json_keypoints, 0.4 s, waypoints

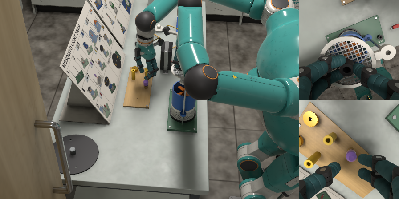R 555 -113 85, 0 0 -100, -70 71 0, 24, tips 0 -21 146, 12 21 147, -12 20 147. L 410 26 247, 0 0 -100, -42 -91 0, 10, tips 0 13 145, 12 -13 146, -12 -15 146. Base. Camera 444 1130 1140, 5 -72 -69, -100 -8 1
{"right": {"points": [554.9, -112.8, 204.8, 570.6, -128.9, 84.9, 539.7, -97.2, 84.8], "thumb": [0.0, -21.0, 145.6], "index": [11.5, 20.6, 146.6], "middle": [-11.5, 20.1, 146.8]}, "left": {"points": [409.6, 25.5, 366.9, 403.7, 12.2, 246.9, 416.0, 39.0, 247.0], "thumb": [0.0, 13.0, 144.6], "index": [11.5, -12.8, 145.7], "middle": [-11.5, -14.5, 146.1]}, "base": [0.0, 0.0, 0.000]}

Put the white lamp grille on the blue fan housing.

{"right": {"points": [554.8, -112.0, 204.6, 570.5, -127.9, 84.7, 539.6, -96.4, 84.6], "thumb": [0.0, -21.9, 145.2], "index": [11.5, 20.4, 146.7], "middle": [-11.5, 21.0, 146.4]}, "left": {"points": [400.7, 20.9, 358.9, 396.0, 11.7, 238.9, 404.4, 29.9, 238.9], "thumb": [0.0, 4.3, 140.8], "index": [11.5, -7.7, 143.9], "middle": [-11.5, -7.2, 143.2]}, "base": [0.3, -0.2, 0.000]}
